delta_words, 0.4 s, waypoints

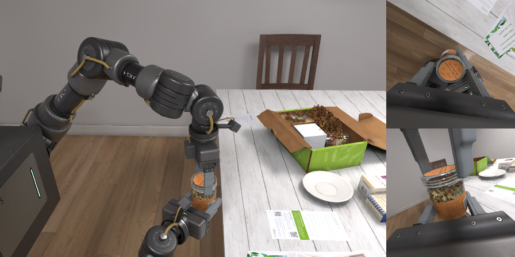R 28 579 638, 52 9 85, 85 0 -53, 63. L 22 507 631, 0 100 0, 23 0 -97, 80. Camera 665, 0 50 87, 100 1 0

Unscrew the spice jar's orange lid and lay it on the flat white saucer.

R up 1 tipaway 0 close 10 L right 3 near 1 tipnear 10 cw 45 tipright 18
